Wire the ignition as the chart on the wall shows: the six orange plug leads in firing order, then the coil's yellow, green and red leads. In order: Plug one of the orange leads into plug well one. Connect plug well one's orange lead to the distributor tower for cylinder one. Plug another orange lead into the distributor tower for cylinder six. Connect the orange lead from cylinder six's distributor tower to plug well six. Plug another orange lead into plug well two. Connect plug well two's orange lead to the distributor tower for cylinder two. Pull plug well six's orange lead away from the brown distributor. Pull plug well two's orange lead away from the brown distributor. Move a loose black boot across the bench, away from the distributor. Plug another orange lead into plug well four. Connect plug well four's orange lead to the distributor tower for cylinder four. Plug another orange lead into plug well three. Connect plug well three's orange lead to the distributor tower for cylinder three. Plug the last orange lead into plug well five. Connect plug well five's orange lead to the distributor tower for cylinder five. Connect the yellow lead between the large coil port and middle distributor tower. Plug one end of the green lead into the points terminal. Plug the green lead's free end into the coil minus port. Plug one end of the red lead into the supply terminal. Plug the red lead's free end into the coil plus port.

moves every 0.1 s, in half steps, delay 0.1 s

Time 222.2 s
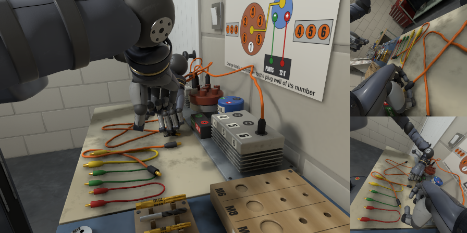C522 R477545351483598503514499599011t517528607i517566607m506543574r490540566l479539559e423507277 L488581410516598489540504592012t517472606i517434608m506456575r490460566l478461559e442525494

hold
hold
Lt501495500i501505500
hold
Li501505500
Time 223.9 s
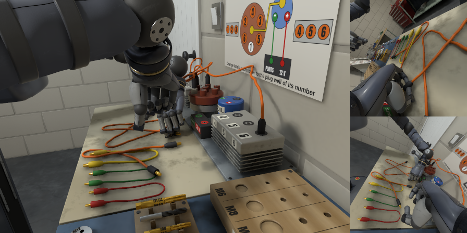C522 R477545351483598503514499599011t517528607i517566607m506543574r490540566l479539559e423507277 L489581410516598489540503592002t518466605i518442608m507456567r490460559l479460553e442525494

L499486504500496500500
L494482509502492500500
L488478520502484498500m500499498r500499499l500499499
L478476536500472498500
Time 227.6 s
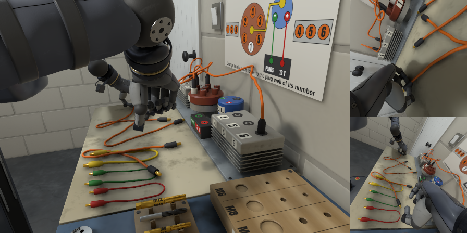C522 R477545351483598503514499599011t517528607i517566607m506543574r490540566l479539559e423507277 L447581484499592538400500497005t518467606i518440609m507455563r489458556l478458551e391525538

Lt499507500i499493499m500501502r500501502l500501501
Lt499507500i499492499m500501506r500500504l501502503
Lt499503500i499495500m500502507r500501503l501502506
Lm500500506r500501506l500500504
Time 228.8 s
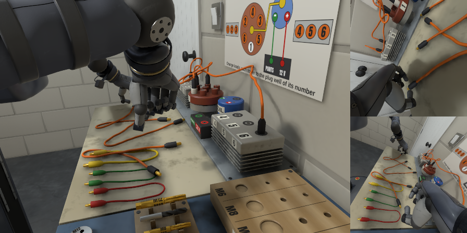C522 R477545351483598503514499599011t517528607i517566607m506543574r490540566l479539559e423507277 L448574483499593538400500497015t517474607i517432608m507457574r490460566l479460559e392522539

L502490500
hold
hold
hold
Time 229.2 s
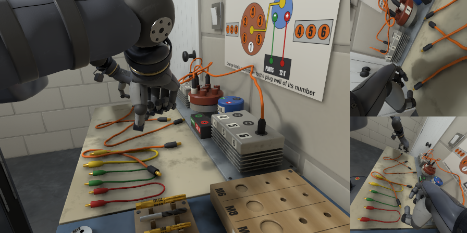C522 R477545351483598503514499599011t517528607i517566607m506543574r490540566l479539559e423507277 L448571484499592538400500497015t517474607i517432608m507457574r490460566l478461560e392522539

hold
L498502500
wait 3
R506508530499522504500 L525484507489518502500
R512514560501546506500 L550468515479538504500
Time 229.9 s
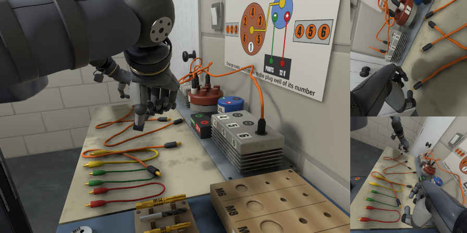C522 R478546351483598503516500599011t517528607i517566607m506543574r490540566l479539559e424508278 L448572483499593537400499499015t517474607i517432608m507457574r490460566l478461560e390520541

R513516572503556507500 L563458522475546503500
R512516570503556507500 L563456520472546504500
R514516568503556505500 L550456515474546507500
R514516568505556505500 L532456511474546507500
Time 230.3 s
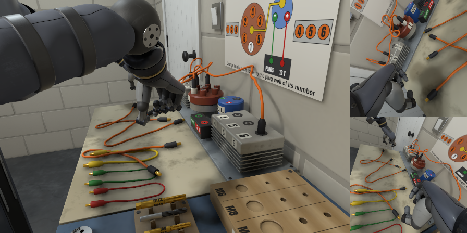C522 R480549367480597512554501584011t517528607i517566607m506543574r490540566l479539559e428514281 L461563487504598519405498531015t517474607i517432608m507457574r490460566l478461560e381508545

R512516568505554505500 L507456508476546509500
R510514570505554503500 L485456505475546511500
R511514572508556502500 L465456499477546513500
R512516570507556504500 L454458494479546514500
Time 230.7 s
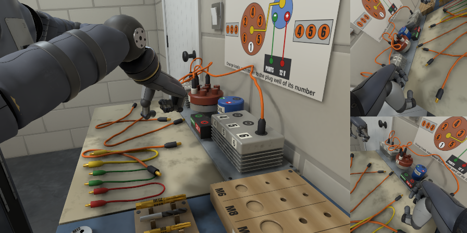C522 R483553382484596523583500556011t517528607i517566607m506543574r490540566l479539559e435525288 L460555487499600501421499562015t517474607i517432608m507457574r490460566l478461560e376503546

R512516568507556504500 L448460493482546517500
R512514568506556501500 L452462494484544519500e504488501
R512514570506556499500 L470476496489528514500
R512516570506556499500 L490490500
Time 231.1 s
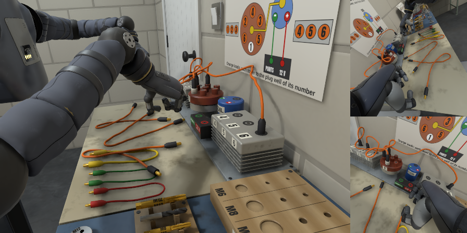C522 R486556397494594533598500518011t517528607i517566607m506543574r490540566l479539559e444541306 L450546485486599491445500583015t517474607i517432608m507457574r490460566l478461560e375500546

R510518570506556499500 L498498502500502502500
R509518572506556499500 L498500500
R510516570506556499500
R510516568507556497500
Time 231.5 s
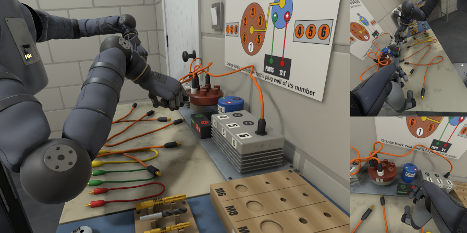C522 R489559411507592538598500481011t517528607i517566607m506543574r490540566l479539559e449550325 L449546485485598491447500585015t517474607i517432608m507457574r490460566l478461560e375500546

R510520568505554497500
R509522565505554497500e502516615
R506528559503550495500e472528613
R504540548502548492500e436544609
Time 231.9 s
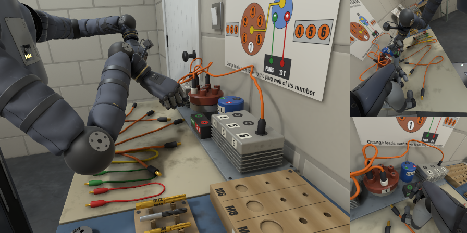C522 R492563427527590535579500439011t517528607i517566607m506543574r490540566l479539559e448558358 L449546485485598491447500585015t517474607i517432608m507457574r490460566l478461560e375501546

R499556533502544492500e436536580
R498562518500536492500e461518547
R500500498500500500500
hold
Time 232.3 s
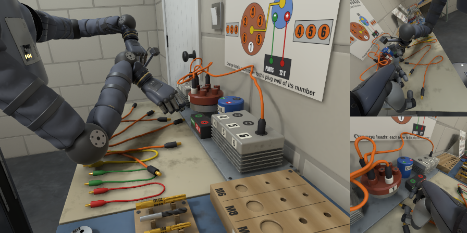C522 R493569432536589529566498425011t517528607i517566607m506543574r490540566l479539559e441562367 L449546486485598491447500585015t517474607i517432608m507457574r490460566l478461560e375500546

hold
hold
hold
hold
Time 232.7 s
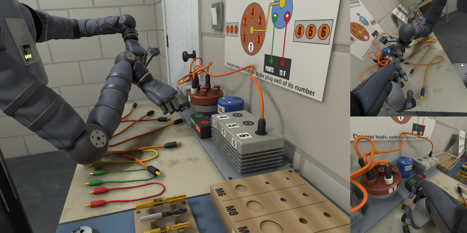C522 R493569432536589529566498424011t517528607i517566607m506543574r490540566l479539559e441562367 L449546485485598491447500585015t517474607i517432608m507457574r490460566l478461560e375500546

hold
hold
hold
hold
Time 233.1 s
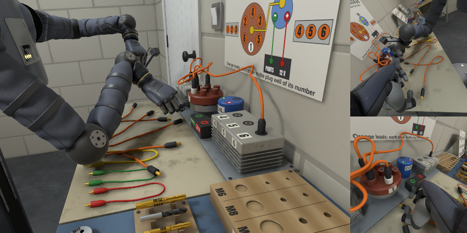C522 R493569432536589529566498425011t517528607i517566607m506543574r490540566l479539559e441562367 L449546485485598491447500585015t517474607i517432608m507457574r490460566l478461560e375500546

hold
hold
hold
hold
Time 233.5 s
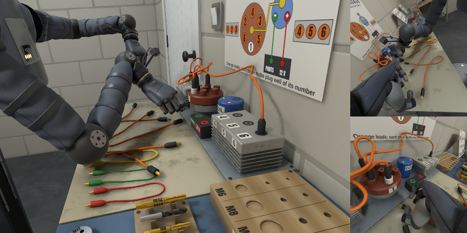C522 R493569432536589529566498425011t517528607i517566607m506543574r490540566l479539559e441562367 L449546485485598491447500585015t517474607i517432608m507457574r490460566l478461560e375500546

hold
hold
Re494496499 Le500492500
R500502500e491488496 L500502500e500484500
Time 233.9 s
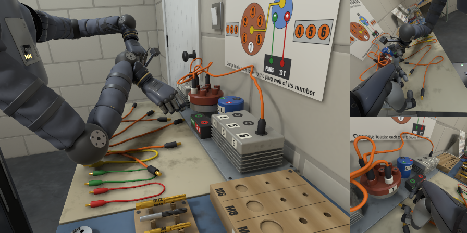C522 R493569432536589529566498425011t517528607i517566607m506543574r490540566l479539559e441562367 L449546485485598491447500585015t517474607i517432608m507457574r490460566l478461560e375500546

Re490482492 Le500480500
Re488478489 Le500476500
Re488474491 Le502472500
Re488472491 Le502470498
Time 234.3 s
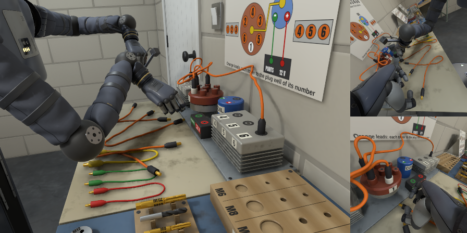C522 R493569432536589529566498425011t517528607i517566607m506543574r490540566l479539559e438557365 L449546485485598491447500585015t517474607i517432608m507457574r490460566l478461560e375495546

Re488470491 Le502470498
Re488470491 Le502470498
Re490470492 Le502472498
R500498500e491474494 L500498498e502476498
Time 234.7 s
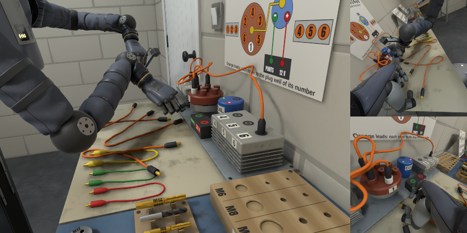C522 R493569432536589529566498425011t517528607i517566607m506543574r490540566l479539559e436550364 L449546485485598491447500585015t517474607i517432608m507457574r490460566l478461560e376488546

Re491478494 Le502480498
L500498500
Re497492497 Le500490500
hold
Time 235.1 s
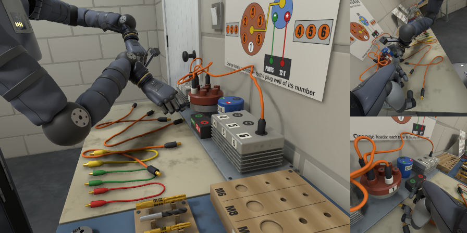C522 R493569432536589529566498425011t517528607i517566607m506543574r490540566l479539559e435547363 L449546485485598491447500585015t517474607i517432608m507457574r490460566l478461560e376486546

hold
hold
hold
Re511494494
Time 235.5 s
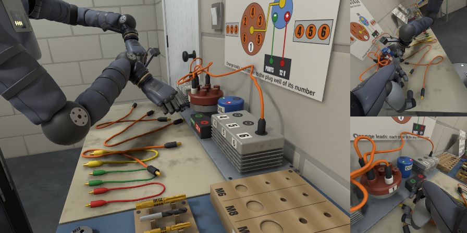C522 R493569432536589529566498425011t517528607i517566607m506543574r490540566l479539559e434547363 L449546485485598491447500585015t517474607i517432608m507457574r490460566l478461560e376485546

Re536480485
Re555468481
Re559460480
Re559456484
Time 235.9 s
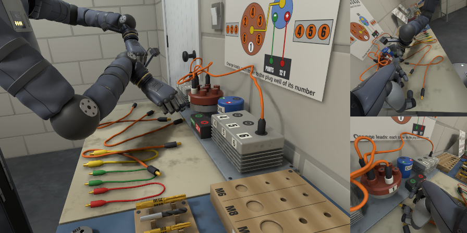C522 R493569432536588529566498425011t517528607i517566607m506543574r490540566l479539559e444541360 L449546485485598491447500585015t517474607i517432608m507457574r490460566l478461560e376485546

Re558452488
Re551454492
hold
hold
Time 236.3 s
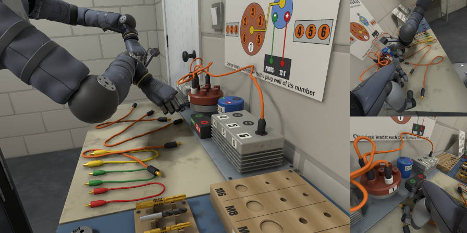C522 R493569432536588529565498424011t517528607i517566607m506543574r490540566l479539559e454532358 L449546485485598491447500585015t517474607i517432608m507457574r490460566l478461560e376485546

hold
R498508500509506506500
R496520501516512510500
R496526501520514512500e487514493
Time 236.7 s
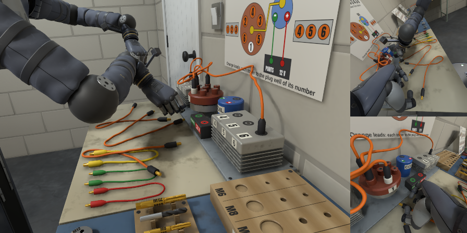C522 R492571432535588532563503423011t517528607i517566607m506543574r490540566l479539559e453533358 L449546485485598491447500585015t517474607i517432608m507457574r490460566l478461560e376485546

R496524501518514512500
R498514500510508508500
hold
hold
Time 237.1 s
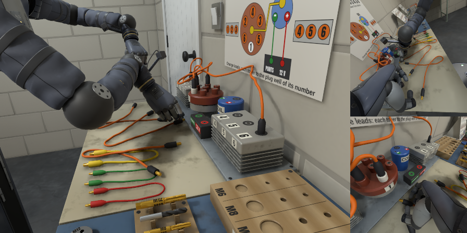C522 R492575433531587539557516419011t517528607i517566607m506543574r490540566l479539559e451536357 L449546485485598491447500585015t517474607i517432608m507457574r490460566l478461560e376485546

hold
R505516495509498488500
R508534493515494479500
R505536495512494484500
R502526498
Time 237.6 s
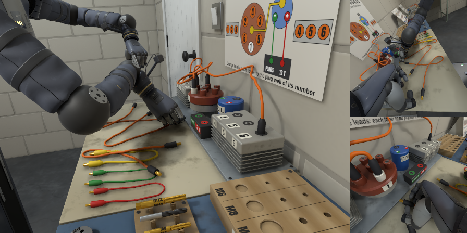C522 R493578433537582544559516421011t517528607i517566607m506543574r490540566l479539559e449538353 L449546485485598491447500585015t517474607i517432608m507457574r490460566l478461560e376485546

R502514500
hold
hold
Rl500499501
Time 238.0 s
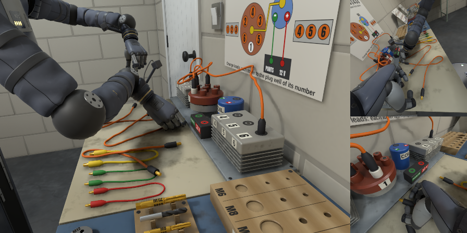C522 R493581432538580545561515422011t517528607i517566607m506543574r490540566l479539559e448538352 L449546485485598491447500585015t517474607i517432608m507457574r490460566l478461560e376485546

Rt500504500i500496501
Rt500505500
Ri501495500
Ri501494500l500500499
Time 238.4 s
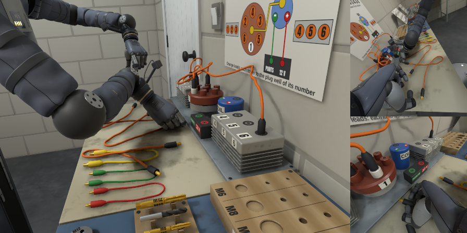C522 R493581432538581545561515422006t517532607i518563608m506543574r490540566l478539560e448538352 L449546485485598491447500585015t517474607i517432608m507457574r490460566l478461560e376485546

Rt500502500i501494500
Rt500497500i500495500
Rt501504498i501495497m500501499r500501500
Rt502514492i503487491m500500497r500501498l501501498
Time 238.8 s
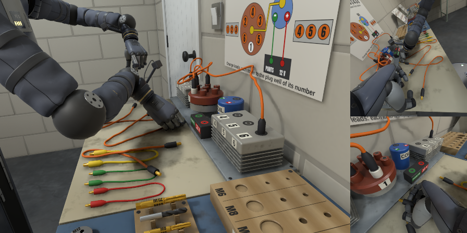C522 R493581432538580545561515422004t517531607i518557609m506543574r490540566l478539559e448538352 L449546485485598491447500585015t517474607i517432608m507457574r490460566l478461560e376485546

Rt503523487i505481486m500500497r500500497l501501497
Rt503524485i505478484m500500497r500500497
Rt503524484m500500497r500500497l501500498
Rm500500497r500500497l501500498
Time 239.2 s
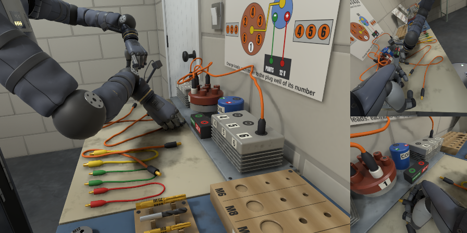C522 R493581432538580546561515422003t518532607i518558609m506543570r490540563l479540557e448538352 L449546485485598491447500585015t517474607i517432608m507457574r490460566l478461560e376485546

Ri505477483m500500497r500500497l500500498
Rm500500497r500500497l500500498
hold
Rm500500497r500501497l500501498
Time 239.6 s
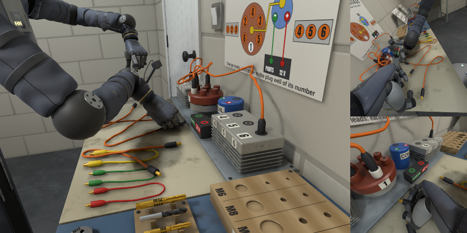C522 R493581432539580546561516422003t518533607i518558609m506543566r490540559l479540554e448539352 L449546485485598491447500585015t517474607i517432608m507457574r490460566l478461560e376485546

R500502500
R500494500
R498486498498496500500m500501498r500501499l500501499
R497478495496490501500t502520487i504480485e513486486
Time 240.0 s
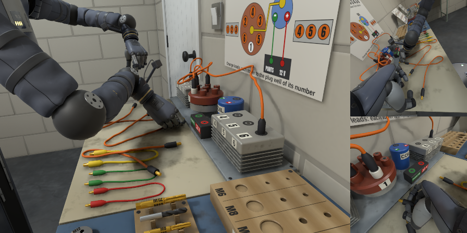C522 R493579432538580546562515423003t517533607i518558609m506544564r490541557l478541552e448538351 L449546485485598491447500585015t517474607i517432608m507457574r490460566l478461560e376485546

R492472488493482503500t502515491i503483489m500501498r500501498l500501498e520480476
R489468483489474504500t501511494i502487492m500501498
R488470479485466505500m500501499r499501499
R487470477482462506500r499502500
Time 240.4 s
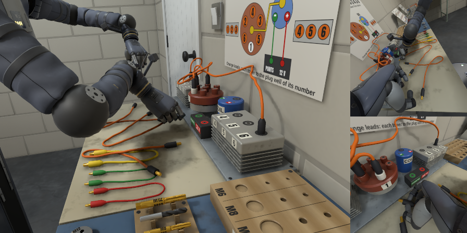C522 R491573429527585545575511434004t517533607i518558609m506545561r490542555l478542550e452534344 L449546485485598491447500585015t517474607i517432608m507457574r490460566l478461560e376485546

R485470476478460506500
R484468478477460503500e528460465
R484468478477460503500
R485468476475460503500t502513493i503486491m500500501l500500501
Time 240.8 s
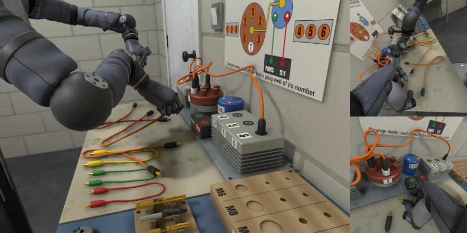C522 R487568424514592538589505455004t517533607i518558609m506545561r490544555l478542550e456528338 L449546485485598491447500585015t517474607i517432608m507457574r490460566l478461560e376485546

R489468475475460503500t502511494i503487492
R494470472473458502500
R500474469473456502500e522450466
R509476465475456501500e518446463
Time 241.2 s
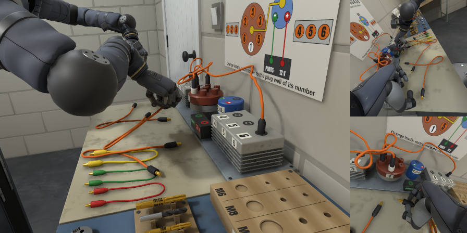C522 R485561418503598521599501484004t518533607i518558609m506545562r490544556l478542551e461519332 L449546485485598491447500585015t517474607i517432608m507457574r490460566l478461560e376485546

R516476463475456501500t501513493i503487491e515446460
R519476461474454498500t501511494
R519476459474454497500i503488492
R519478459475454495500
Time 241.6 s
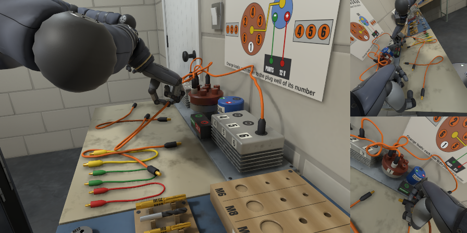C522 R488556408500600500598500522004t518533607i520558609m506545562r490544556l478542551e464505321 L449546485485598491447500585015t517474607i517432608m507457574r490460566l478461560e376485546

R517480459475454493500
R517480461478454489500
R517480461478454487500t502510495i497492496
R519480461477454485500t501508496i498494498e488460461
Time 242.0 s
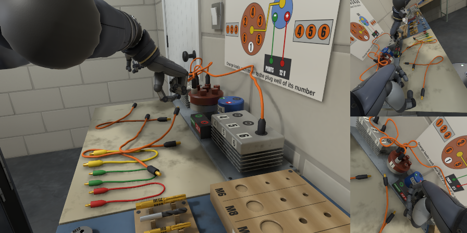C522 R493551399511598484584500554000t517540604i522550604m506545562r490544556l478542551e462497312 L449546485485598491447500585015t517474607i517432608m507457574r490460566l478461560e376485546

R526482465477456483500t500498503i497502504m500498512r501497510l501497509e489462467
R535484471478458479500t500501503i497501503e489468473
R549488480477462475500t501503502r500498508
R562492487478464471500t501501499i500499499
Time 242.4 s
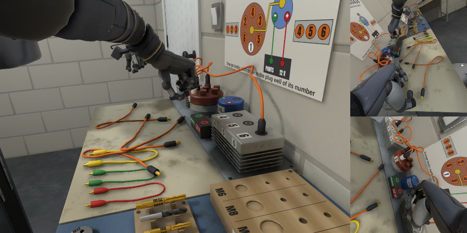C522 R501548392533591473563500578000t517539607i519551608m506543574r490540565l478539559e460490306 L449546485485598491447500585015t517474607i517432608m507457574r490460566l478461560e376485546

R571494495478466469500t502510494i502490494m500500499r500500499l501500499
R575494495479468465500t503518487i504483487m500500497r500500497l501500497
R576496498482468461500t504523484i505480484m500500497
R577498496484468462500m500500497r500500497l501500497
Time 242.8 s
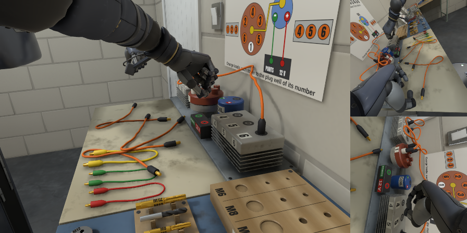C522 R518546391561574472542500591000t517541606i519550607m506543571r490540563l479539557e461489306 L449546485485598491447500585015t517474607i517432608m507457574r490460566l478461560e376485546

R568504496487470465500m500500497r500500497e498504500
R558510496490476469500t504519487i504483487m500500497r500500497l501501498
R540520496494482478500i504484487m500500497r500500497l500500498
R523530499497490487500m500500497l500500498
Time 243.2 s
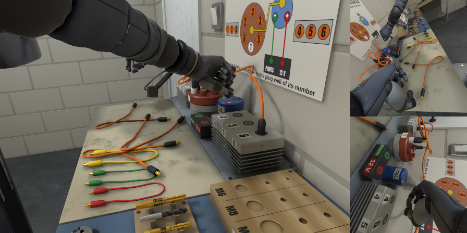C522 R532547390580556479524501597000t517541606i519550608m506544568r490540560l479539554e460491307 L449546485485598491447500585015t517474607i517432608m507457574r490460566l478461560e376485546

R511522498499496494500i504483487m500500497r500501498l500501498
Rt504519486m500501498
Rl500501499
Rt504519487i504484487m500501499r499501499l500501499
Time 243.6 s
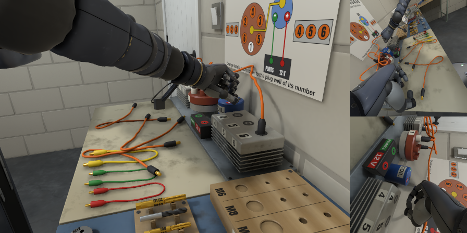C522 R533550390582554481523500597000t517541606i519550608m507545564r490541557l479541552e460494307 L449546485485598491447500585015t517474607i517432608m507457574r490460566l478461560e376485546

hold
Ri504483487r500501499
Rt504519486
Rt504519487r500501500
Ri504484487
hold
hold
Ri504483487
Rt504519486
Rt504519487
Ri504484487
Rt504518487
Rt504519487
Rt504519486
Ri504483487
hold
hold
Rt504518487i504484487
hold
Rt504519487i504483487
Rt504519486
Rt504519487i504484487
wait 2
Ri504483487
hold
Ri504484487
Rt504518487
hold
Rt504519487i504483487
Rt504519486
Rt504518487i504484487
hold
Rt504519487
Rt504519486
Ri504483487
hold
Rt504519487
Rt504518487i504484487
hold
Rt504519487
Rt504519486
Ri504483487
hold
Rt504519487
Rt504518487i504484487
hold
Rt504519487
Rt504519486
Ri504483487
hold
Rt504519487
Rt504518487i504484487
hold
Rt504519487
Rt504519486
Ri504483487
hold
Rt504519487
Rt504518487i504484487
hold
Rt504519487
R494498509503510507500t503516488i503486488m500500501r500500501l500500501
R481496523506528518500t502507494i501495494m500501503r500498503l501499503
R473494533509542524500t501495500i499507499m500499507r500499503l501497504
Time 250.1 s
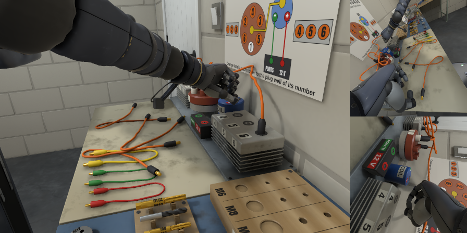C522 R532550391579557477528500596000t517541606i519550607m507545565r490542558l478541552e462494310 L449546485485598491447500585015t517474607i517432608m507457574r490460566l478461560e376485546

R468496536511546527500t501491501i499511501m500499509r500499506l500498505
R466498534513546525500r500499505l500500504e529508557
R465498529515546524500i499505501r500499505
R467494528518548522500r500500502l500500502
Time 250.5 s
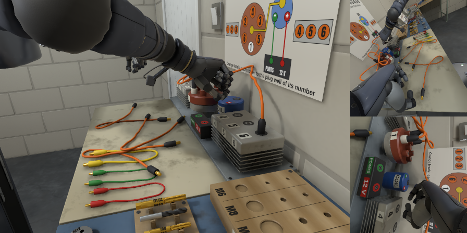C522 R525550397558572462555500583003t518534607i518560608m507544573r490541564l479539558e466495319 L449546485485598491447500585015t517474607i517432608m507457574r490460566l478461560e376485546

R469496528520548523500r500500501
R469496528521546519500
R469498528523546517500
R469500528525546516500e506518540
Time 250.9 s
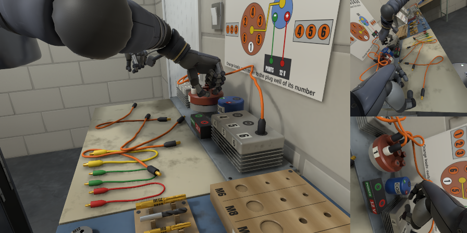C522 R518549403531585458581500559006t518532607i518561608m507544574r490540566l478539559e470499329 L449546485485598491447500585015t517474607i517432608m507457574r490460566l478461560e376485546

R468500526526546512500e503518535
R466502524527546510500e498524530
R466508524529546508500e493532525
R464516525529544506500e489538522
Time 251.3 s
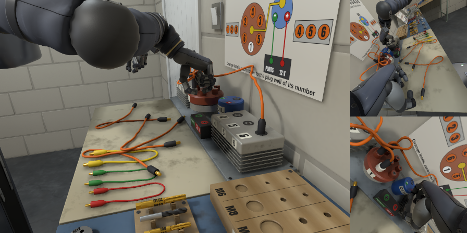C522 R509550410507596471597500523006t518532607i518561608m507544574r490540566l478539559e469506338 L449546485485598491447500585015t517474607i517432608m507457574r490460566l478461560e376485546

R462522527532544503500e486542519
R459528528533544499500
R458534526533542497500
R458536526532542495500
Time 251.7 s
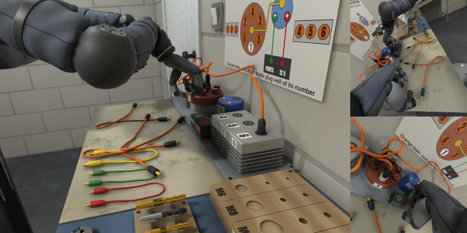C522 R500556417500600495600500490006t518532607i518561608m507544574r490540566l478539559e465516341 L449546485485598491447500585015t517474607i517432608m507457574r490460566l478461560e376485546

R460538524532542493500
R462542523531540490500
R468550518527538487500
R474558515522536484500e464544515
